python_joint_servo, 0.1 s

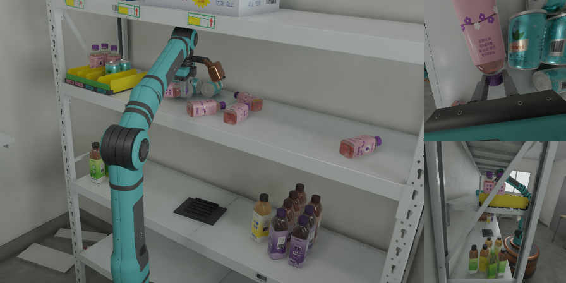R joints -6 -7 76 3 99 91, 578 68 558, 19 7 -98, 98 9 20, 30. Base. Camera -874 -625 1043, 85 33 -40, 38 -92 5
arm.servo_j([-0.112, -0.114, 1.327, 0.044, 1.728, 1.595])
arm.gripper.move(0.030)
base.move(0.000, 0.000, 0.000)

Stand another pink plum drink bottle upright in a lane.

arm.servo_j([-0.141, -0.124, 1.316, 0.038, 1.653, 1.539])
arm.gripper.move(0.000)
